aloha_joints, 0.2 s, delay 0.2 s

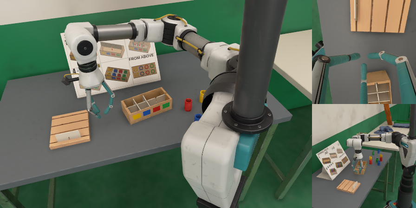R joints 91 36 -77 98 -93 101 -47, 518 -85 97, 0 0 -100, 32 -95 0, 21, tips 0 -17 200, 15 9 200, -15 8 200. Torso joints 280. Base. Camera -19 341 713, 41 -62 -67, -85 -52 -3
[1.585, 0.632, -1.346, 1.716, -1.614, 1.760, -0.822, 0.12, 0.000, -0.017, 0.200, 0.015, 0.009, 0.200, -0.015, 0.008, 0.200, 0.280, 0.000, 0.000, 0.000]

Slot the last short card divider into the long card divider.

[1.604, 0.444, -1.367, 1.512, -1.646, 1.740, -1.158, 0.12, 0.000, -0.017, 0.200, 0.014, 0.008, 0.199, -0.015, 0.009, 0.200, 0.280, 0.000, 0.000, 0.000]
